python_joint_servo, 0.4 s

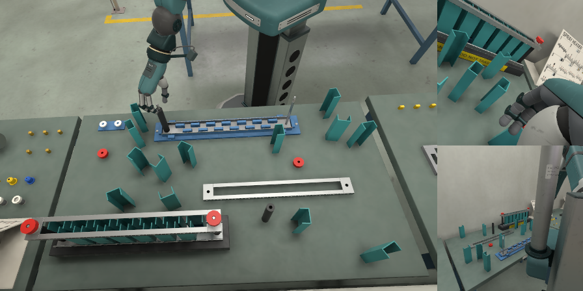R joints -19 32 119 -9 2, 565 187 176, 2 3 -100, 96 29 3, 31, tips 16 24 125, 24 70 126, 6 70 125. Torso joints 736. Base. Camera 676 716 773, -26 -43 -86, -82 57 -4
arm.servo_j([-0.324, 0.551, 2.071, -0.156, 0.032])
arm.gripper.move(0.031)
arm.move_thumb(0.016, 0.024, 0.125)
arm.move_index(0.024, 0.070, 0.126)
arm.move_middle(0.006, 0.070, 0.125)
torso.move(0.736)
base.move(0.000, 0.000, 0.000)

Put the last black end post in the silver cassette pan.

arm.servo_j([-0.500, 0.609, 1.975, -0.107, 0.029])
arm.move_thumb(0.015, 0.024, 0.125)
